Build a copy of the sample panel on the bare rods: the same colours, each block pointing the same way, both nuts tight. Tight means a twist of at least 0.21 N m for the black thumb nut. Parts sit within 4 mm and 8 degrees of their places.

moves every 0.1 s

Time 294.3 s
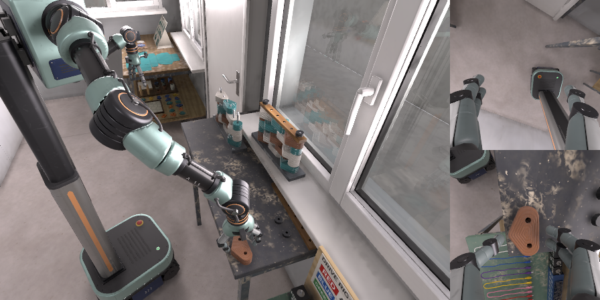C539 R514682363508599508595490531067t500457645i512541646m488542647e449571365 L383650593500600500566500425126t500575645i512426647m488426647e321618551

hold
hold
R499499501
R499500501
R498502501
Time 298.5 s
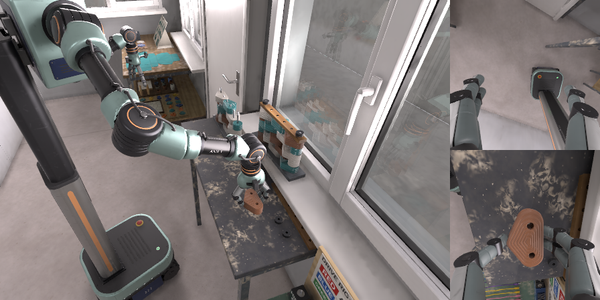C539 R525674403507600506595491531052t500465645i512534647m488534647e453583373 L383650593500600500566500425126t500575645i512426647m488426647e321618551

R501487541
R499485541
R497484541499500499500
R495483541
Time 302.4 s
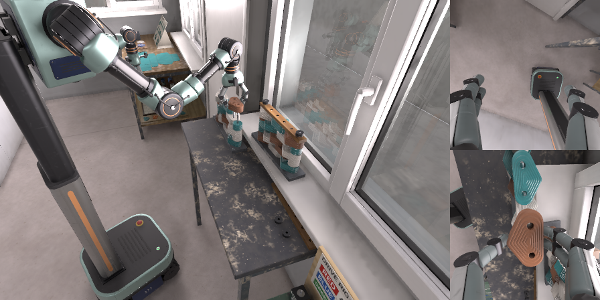C539 R512637505508599508595490530052t500465645i512534647m488534647e450609453 L383650593500600500566500425126t500575645i512426647m488426647e320618551

R499503499
R499504499
R499504499
R499504499
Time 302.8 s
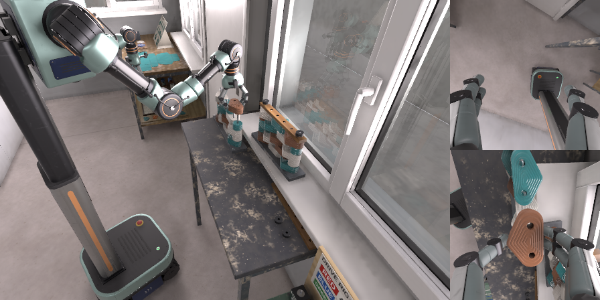C539 R512639505508599508595490529052t500465645i512534647m488534647e450610453 L383650593500600500566500425126t500575645i512426647m488426647e320618551

R499504499
R499504499
R499504499
R499504499
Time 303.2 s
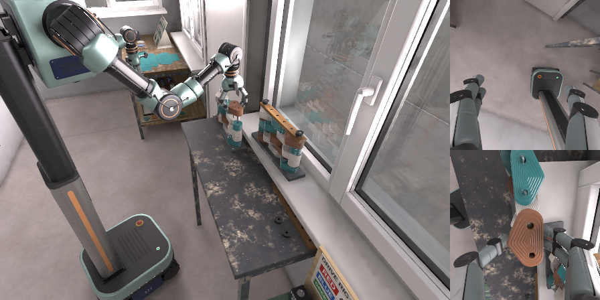C539 R512642505508599508595490529052t500465645i512534647m488534647e449610452 L383650593500600500566500425126t500575645i512426647m488426647e320618551

R499504499
R499504499
R499504499
R499504499
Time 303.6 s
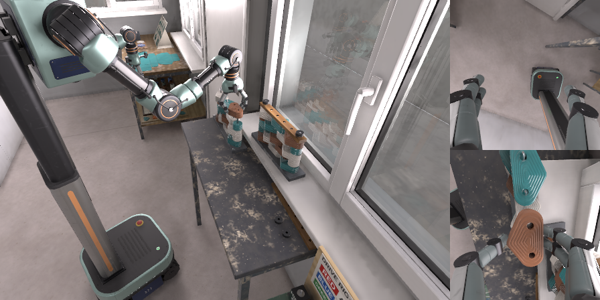C539 R512644505508599508595490529052t500465645i512534647m488534647e449611452 L383650593500600500566500425126t500575645i512426647m488426647e320618551

R499504498
R499504498
hold
hold
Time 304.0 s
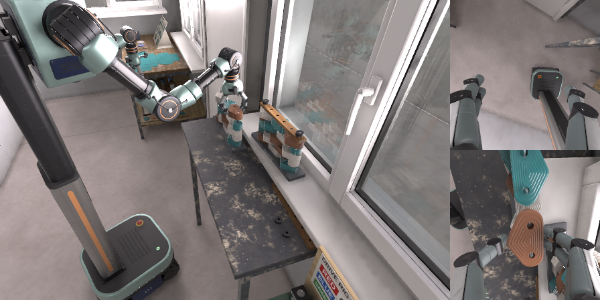C539 R512646505508599508595490529052t500465645i512534647m488534647e448611451 L383650593500600500566500425126t500575645i512426647m488426647e320618551

hold
R499502500
R499506500
R499510499
R500512498
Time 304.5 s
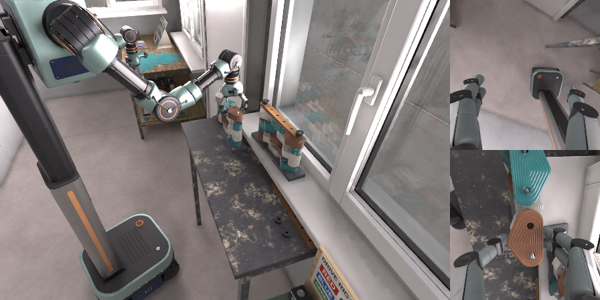C539 R512649505508599508595490529052t500465645i512534647m488534647e448612451 L383650593500600500566500425126t500575645i512426647m488426647e320618551

R500510499
R500507499
hold
R499500499
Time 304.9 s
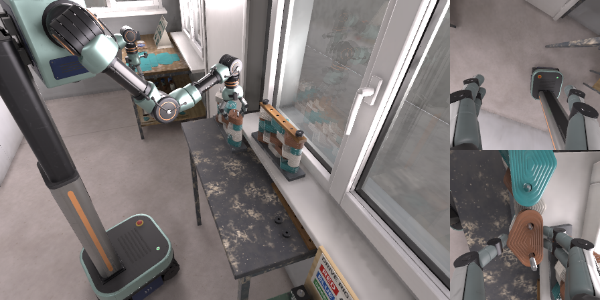C539 R512653505508599508595490530052t500465645i512534647m488534647e447612451 L383650593500600500566500425126t500575645i512426647m488426647e320618551

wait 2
Rt500518496i500486497m500487498
Rt500506499i500495499m500495499
Rt500499500i500501500m500501500
Rt500498500i500502500m500502500
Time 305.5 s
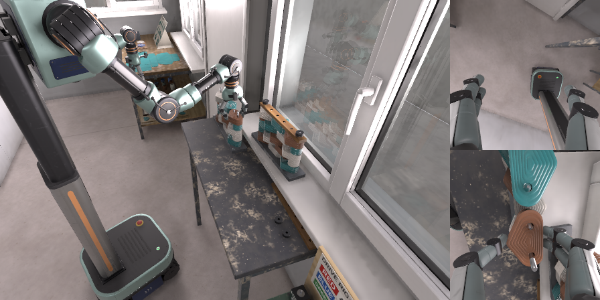C539 R512653505508599508595490529055t500463645i512535647m488535647e447612451 L383650593500600500566500425126t500575645i512426647m488426647e320618551

Rt500497500i500503500m500503500
Rt500497500i500504500m500504500
Rt500497500
Ri500503500
Rt500499500
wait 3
R499494499
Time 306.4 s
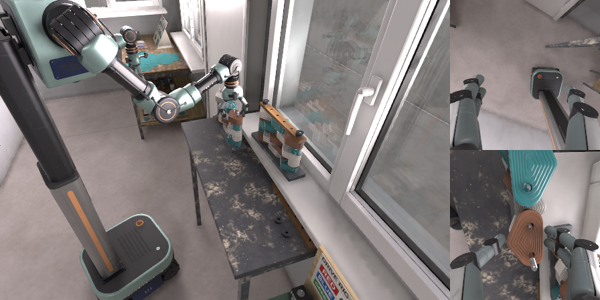C539 R512653505508599508595490529063t500459645i512540647m488539647e447612451 L383650593500600500566500425126t500575645i512426647m488426647e320618551

R500487498
R501480494
R503478488500500499500
R506481476
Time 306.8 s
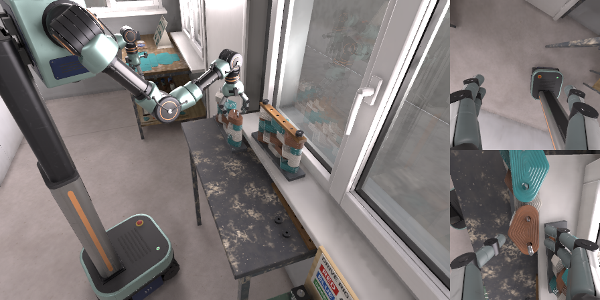C539 R512647503509599508595489529063t500459645i512540647m488539647e449612450 L383650594500600500566500425126t500575645i512426647m488426647e320618551

R509487465499500498500
R511493457499501498500
R512497453499503498500
R513499451500504498500
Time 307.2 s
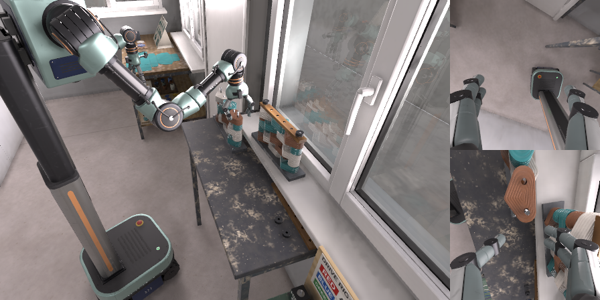C539 R518642486512599506595487528063t500459645i512540647m488539647e453612434 L383650593500600500566500425126t500575645i512426647m488426647e320618551

R513500452500505498500
R514501452499505498500
R515501452499505498500
R514502452500506498500
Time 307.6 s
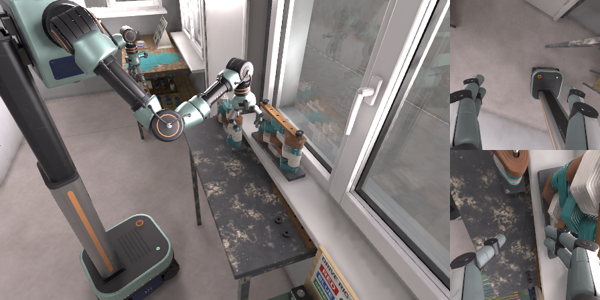C539 R524643466516599505596484521063t500459645i512540647m488539647e457607413 L383650593500600500566500425126t500575645i512426647m488426647e320618551

R514502451500507498500
R515502451499507498500
R517502451499506498500
R517503453500506498500
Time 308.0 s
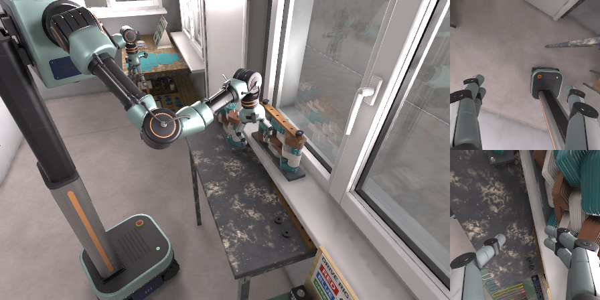C539 R531644446519598502598481512063t500459645i512540647m488539647e459597395 L383650593500600500566500425126t500575645i512426647m488426647e320618551

R517503452500506498500
R516502452500506498500
R515501454500506498500
R516501453500506498500
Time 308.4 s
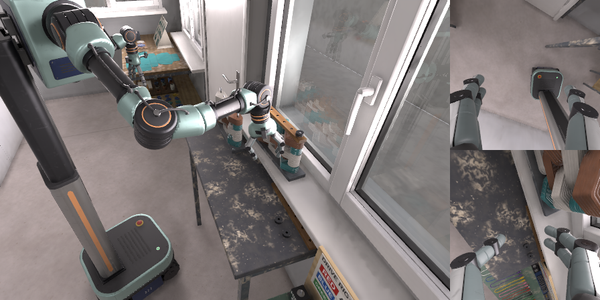C539 R539646426521598501598479503063t500459645i512540647m488539647e460584382 L383650593500600500566500425126t500575645i512426647m488426647e321618551

R517501452500505498500
R517501452499505498500
R517501453499505498500
R516501456500505498500
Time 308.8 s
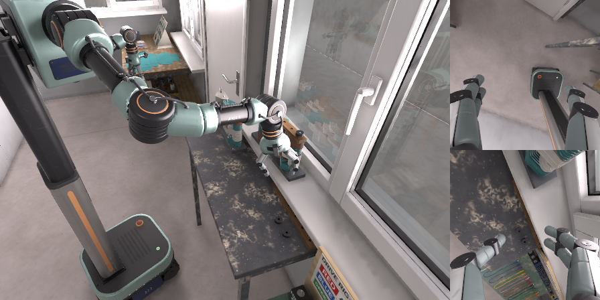C539 R547647406523597498597476496063t500459645i512540647m488539647e461575376 L383650593500600500566500425126t500575645i512426647m488426647e321618551

R514500460500505498500
R511499467500504499500
R509499473500503499500
R506499480
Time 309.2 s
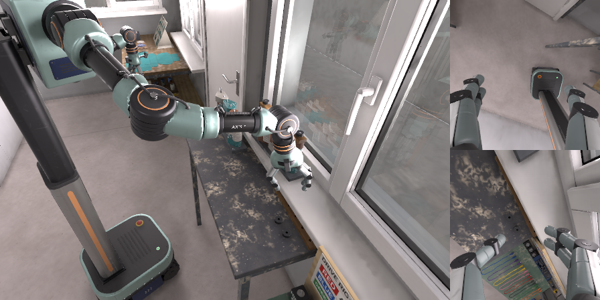C539 R553647392524597498596475490063t500459645i512540647m488539647e462574377 L383650593500600500566500425126t500575645i512426647m488426647e321618551

R504498485499501499500
hold
R499498498
hold
hold
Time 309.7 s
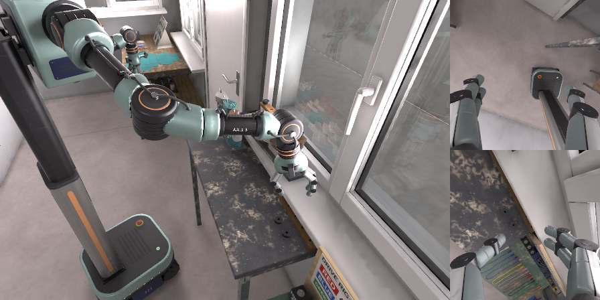C539 R555647387525597497596474489063t500459645i512540647m488539647e463574377 L383650593500600500566500425126t500575645i512426647m488426647e321618551

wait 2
R498498501
R497498501
R497498501
hold
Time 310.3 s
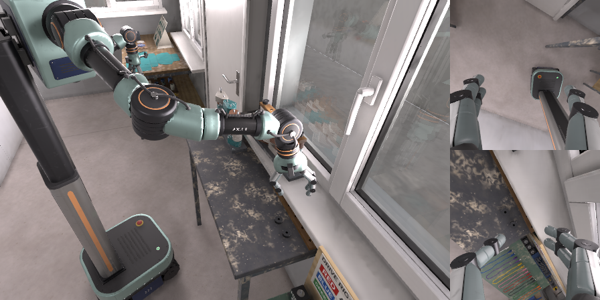C539 R555647387525597497596474489063t500459645i512540647m488539647e463574377 L383650593500600500566500425126t500575645i512426647m488426647e321618551

hold
hold
Rt500504502i500499501m500499501
Rt500523505i500492505m500495504
Rt500545502i500481508m500482508
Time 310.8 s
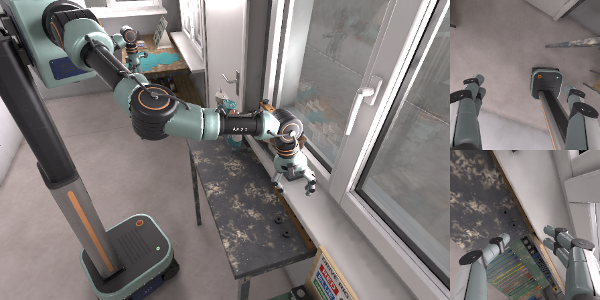C539 R555647387525597497596474489048t500472650i512537650m488537650e463574377 L383650593500600500566500425126t500575645i512426647m488426647e321618551

Rt500562491i500475507m500476507
Rt500559480i500476504m500476504
Rt500536483
Rt500518489
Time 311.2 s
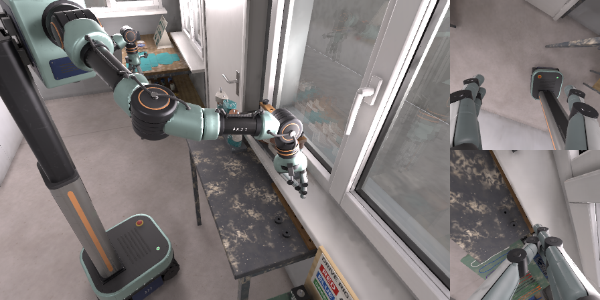C539 R555647387525597497596474489000t500520644i512523658m488522657e463574377 L383650593500600500566500425126t500575645i512426647m488426647e321618551

Rt500510494i500490498m500493499
Rt500506496i500482490m500478489
Rt500494500i500483475m500483474
Rt500486501i500487457m500487458
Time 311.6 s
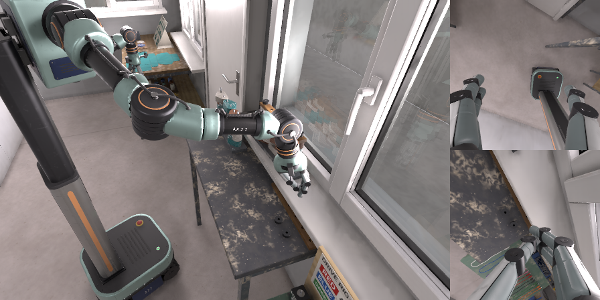C539 R555647387525597497596474489000t500519643i512512645m488512644e463574377 L383650593500600500566500425126t500575645i512426647m488426647e321618551

Rt500484502i500495458m500495458
Rt500480506i500500471m500500472
Rt500478511i500496484m500496484
Rt500476515i500496488m500496488
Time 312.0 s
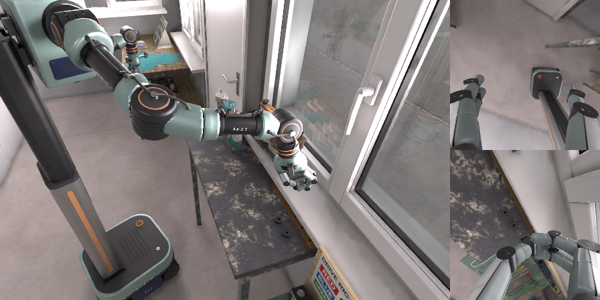C539 R555647387525597497596474489000t500526628i512515623m488515623e463574377 L383650593500600500566500425126t500575645i512426647m488426647e321618551

hold
R499499500501502500500t500477517
R499500500501504499500t500476518
R499502500502506498500m500497491
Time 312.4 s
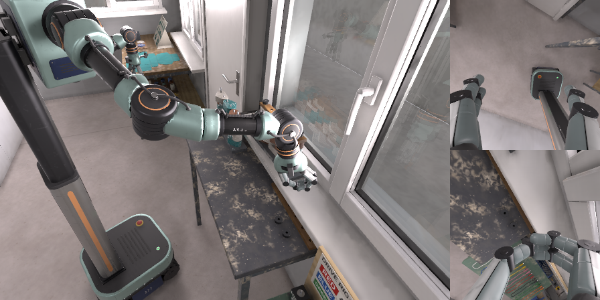C539 R555647387526597497596474486000t500526626i512515622m488515622e463574377 L383650593500600500566500425126t500575645i512426647m488426647e321618551

R499503499503508498500t500477518
R500504499504511497500
R500507499505514496500
R500508499506516496500
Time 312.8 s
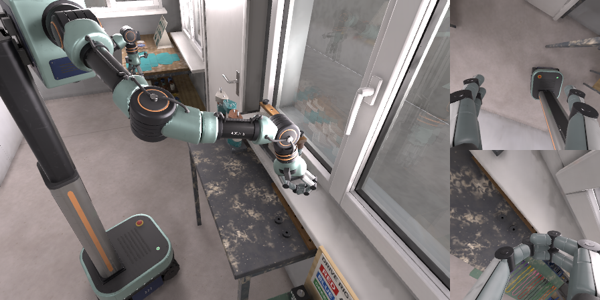C539 R556651387530595498590471467000t500526626i512515622m488515622e462575377 L383650593500600500566500425126t500575645i512426647m488426647e321618551

R500508498506517496500
R501508499506516496500
R501509499506516496500
R500508499506516496500
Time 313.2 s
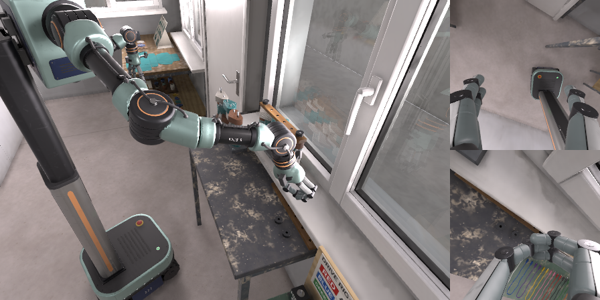C539 R557655386534594499578471444000t500526626i512515622m488515622e461577377 L383650593500600500566500425126t500575645i512426647m488426647e321618551

R500508500507516496500
R500509500507516496500
R500509499507515496500
R500509498507515496500
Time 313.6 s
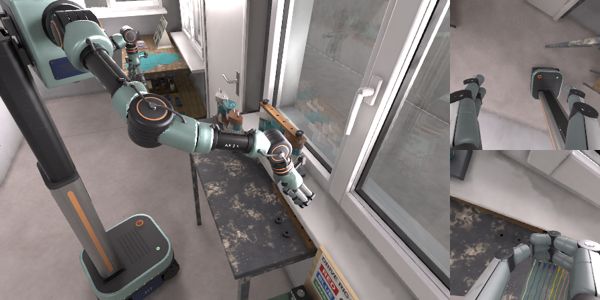C539 R558659386539592500561474425000t500526626i512515622m488515622e460580378 L383650593500600500566500425126t500575645i512426647m488426647e321618551

R500509498508515496500
R501509499508516495500
R501509499508515495500
R500509499507514496500
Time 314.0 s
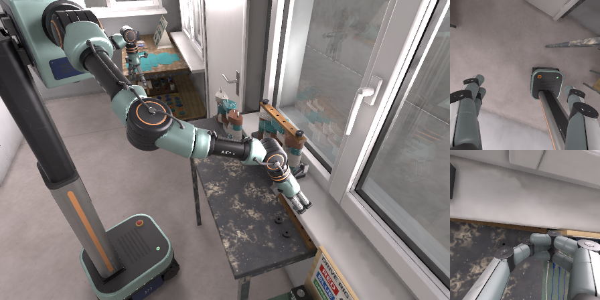C539 R559664386545589502541481411000t500526626i512515622m488515622e458583378 L383650593500600500566500425126t500575645i512426647m488426647e321618551

R499508500507512497500
R500506501506509497500
R500504500504507497500
R499502500
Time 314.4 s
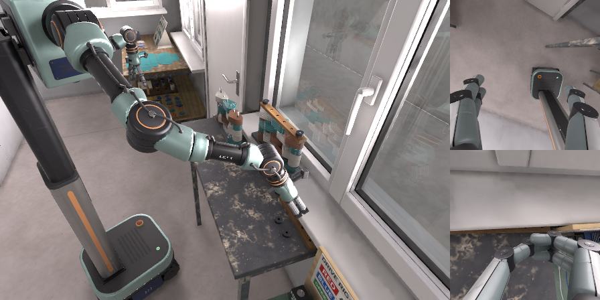C539 R559667386548587502529486405000t500526626i512515622m488515622e457585379 L383650593500600500566500425126t500575645i512426647m488426647e321618551

R499500500501502499500
hold
R498498500500500500500
hold
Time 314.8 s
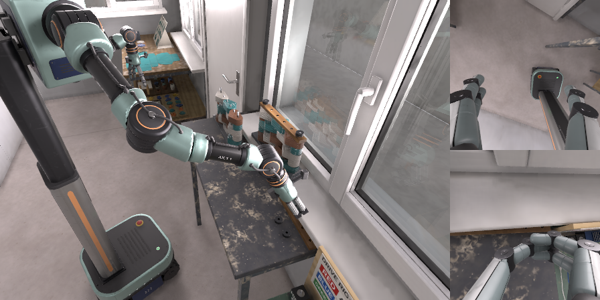C539 R559667386549587502528487405000t500526626i512515622m488515622e457586379 L383650593500600500566500425126t500575645i512426647m488426647e321618551

hold
R499500500 L498502500
R499507500e501510501 L498508500e501509500
R498516500e500518501 L499517500e501518500
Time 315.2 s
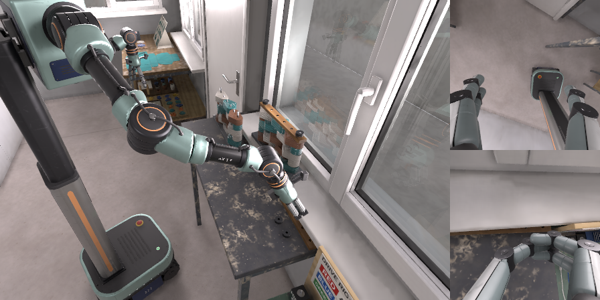C539 R559668386549587502528487405000t500526626i512515622m488515622e457587380 L383652593500600500566500425126t500575645i512426647m488426647e320619551

R498523500e500524502 L499523500e501523499
R499523500e501524503 L499524500e501522499
R499522500e501524502 L498523500e500522499
R499514500e500518498 L498515500e501520502
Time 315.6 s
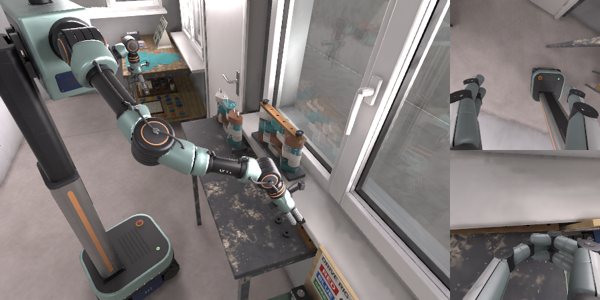C539 R559678386548587502528487405000t500526626i512515622m488515622e457597380 L383662593500600500566500425126t500575645i512426647m488426647e321629550

R498507500e500510497 L498508500e501513503
hold
hold
hold
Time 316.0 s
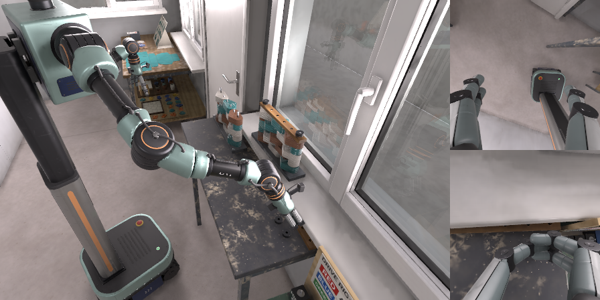C539 R559680386549587502528487405000t500526626i512515622m488515622e457599379 L383664593500600500566500425126t500575645i512426647m488426647e321632551

hold
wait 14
Rt500474520i500498495m500498495
Rt500459525i500508510m500508510
Rt500431528i500531525m500531525
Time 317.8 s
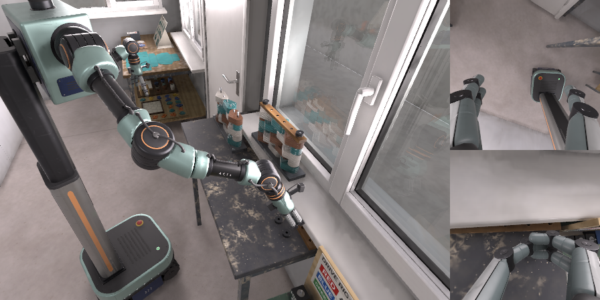C539 R559680386549587502528487405000t500524628i512514624m488514624e457599379 L383664593500600500566500425126t500575645i512426647m488426647e321632551

Rt500414522i500549525m500549525
Rt500414515i500556516m500556516
Rt500451494
Rt500476493i500517497m500517497
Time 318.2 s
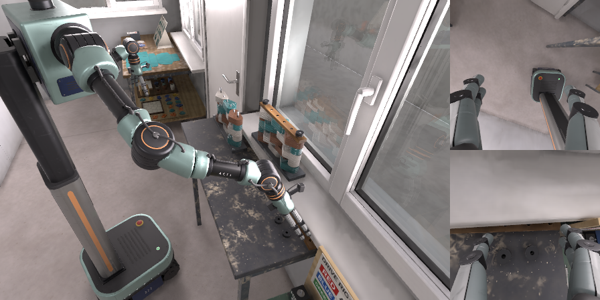C539 R559680386549587502528487405112t500436650i512566649m488566649e457599379 L383664593500600500566500425126t500575645i512426647m488426647e321632551

Ri500508498m500508498
hold
Rt500507499i500492499m500492499
R499498500500501500500t500512500i500488500m500488500
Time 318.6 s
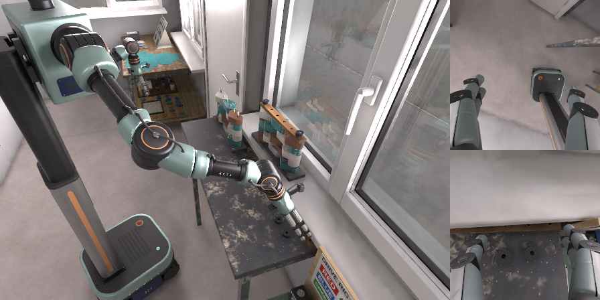C539 R559680386548587502528487405120t500430646i512568647m488568647e457599379 L383664593500600500566500425126t500575645i512426647m488426647e321632551

R499498500499503500500t500512500i500489500m500489500
R499498499499504500500t500509500i500489500m500489500
R499498498499504500500t500506500i500489500m500489500
R500498497499505499500t500505500i500489500m500489500
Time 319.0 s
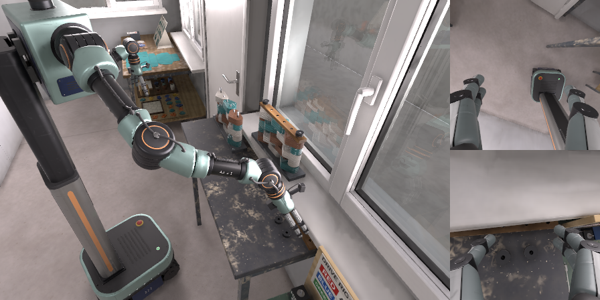C539 R560680385548587498523485404094t500442646i512553647m488553647e457600380 L383664593500600500566500425126t500575645i512426647m488426647e321632551

R500498497498505499500t500505500i500489500m500489500
R500498497498506500500t500507499i500489500m500489500
R500499497499506500500t500508499i500490500m500490500
R500499496499505499500t500509500i500495500m500495500
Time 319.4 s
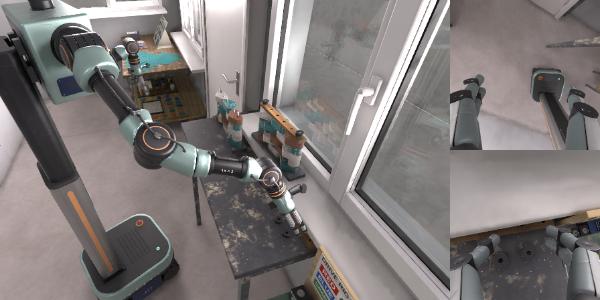C539 R560680383549587493514484402073t500451645i512541647m488541647e458601381 L383664593500600500566500425126t500575645i512426647m488426647e321632551

R500500494498505499500t500509500i500497500m500497500
R500500493498505499500t500500501i500499500m500499500
R501501493499505499500t500504500i500492499m500492499
R502501493499505499500t500503500i500499500m500499500
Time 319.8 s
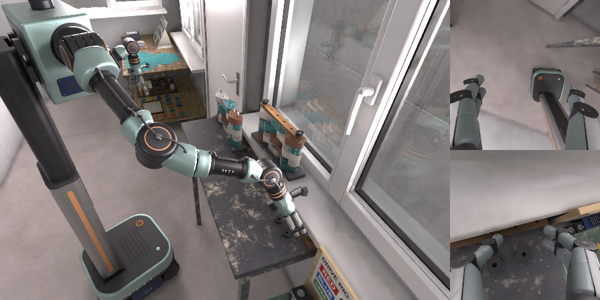C539 R561681381549586488508481402066t500455646i512538647m488538647e458602383 L383664593500600500566500425126t500575645i512426647m488426647e321632551

R502502493t500503499
R502503493499502500500t500503499
R501502495t500502500
R501501496
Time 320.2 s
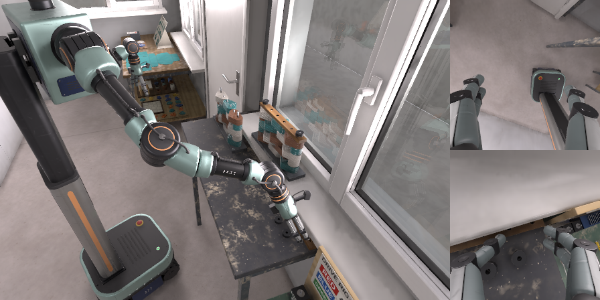C539 R562683378548586485505481402062t500459645i512538647m488538647e460603386 L383664593500600500566500425126t500575645i512426647m488426647e321632551

hold
R499499499
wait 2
R499499500
R500501500
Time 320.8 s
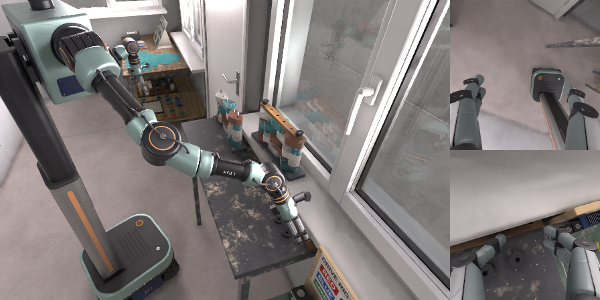C539 R563683377549586485505480402062t500460646i512539647m488539647e460603387 L383664593500600500566500425126t500575645i512426647m488426647e321632551

R501502501
R501502501
R501500501
R500501500
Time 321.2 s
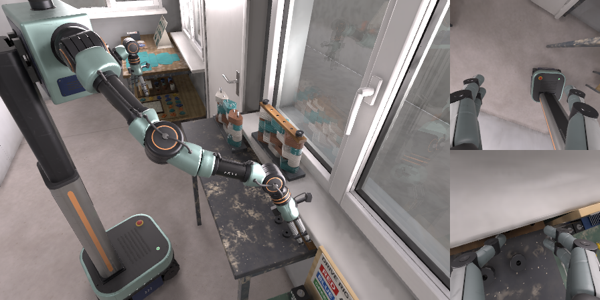C539 R564684378548586485505480402062t500460646i512539647m488539647e461604389 L383664593500600500566500425126t500575645i512426647m488426647e321632551

hold
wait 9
R499500500
hold
hold
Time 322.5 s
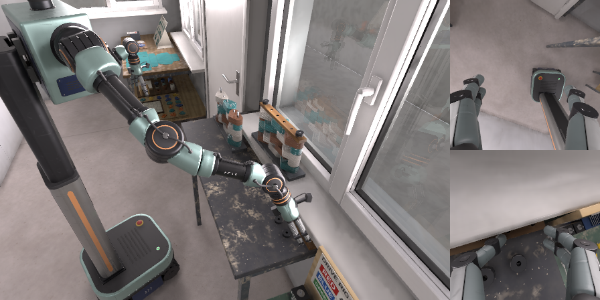C539 R564685378549586485505481402061t500460646i512539647m488539647e462605390 L383664593500600500566500425126t500575645i512426647m488426647e321632551

Rt500499500
R498501501
R497501502
R496500505t500498500
R494500507
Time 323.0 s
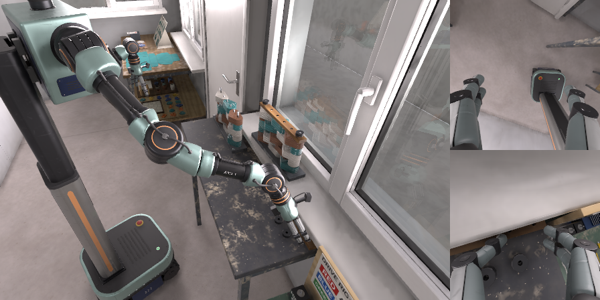C539 R563685378549586485504481402060t500462645i512539647m488539647e461605389 L383664593500600500566500425126t500575645i512426647m488426647e321632551

R493500509t500497500
R493501511t500496500
R493500512
R493500513
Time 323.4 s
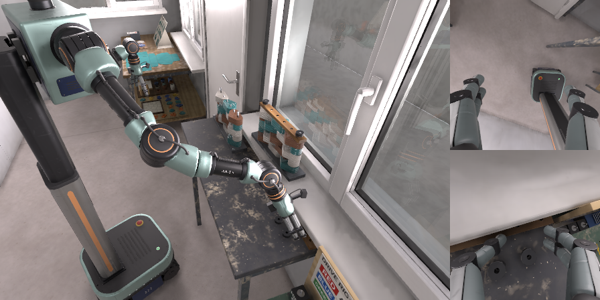C539 R561685383549586485504481402062t500460645i512539647m488539647e459606387 L383664593500600500566500425126t500575645i512426647m488426647e321632551

R493499511
R494500511
R495500507
R496500505t500501500
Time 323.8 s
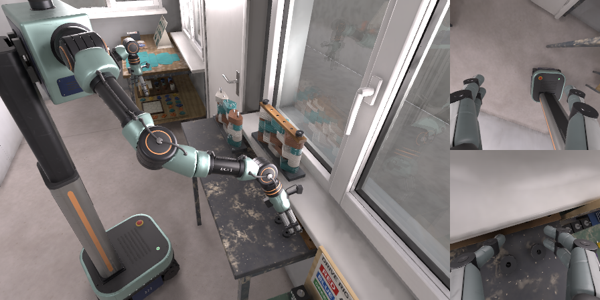C539 R559685387549586485505480402063t500459645i512539647m488539647e457606386 L383664593500600500566500425126t500575645i512426647m488426647e321632551

R497499503
hold
hold
hold
R497494498499498501500t500499501i500502500m500502500
